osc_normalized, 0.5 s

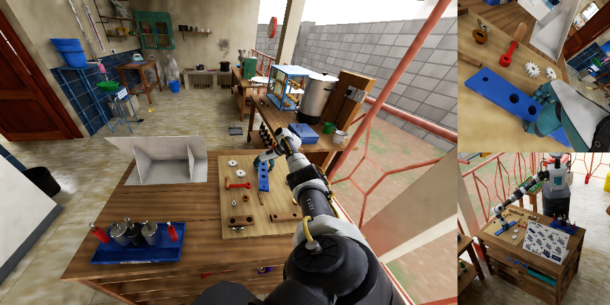R 421 -625 828, 0 0 -100, 75 66 0, 46, tips 15 16 125, 21 76 126, 4 77 125, -13 77 122, -27 74 109. Base. Head -40 36. Camera 86 -63 1432, 59 -52 -62, -64 -76 3

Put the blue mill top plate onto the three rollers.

[0.038, 0.040, 0.139, -0.003, -0.004, -0.067, 0.39, 0.004, 0.103, -0.041, -0.002, -0.072, -0.016, 0.005, -0.046, -0.012, 0.004, -0.014, -0.003, -0.001, -0.014, 0.000, 0.000, 0.000, 0.000, 0.000, 0.000]
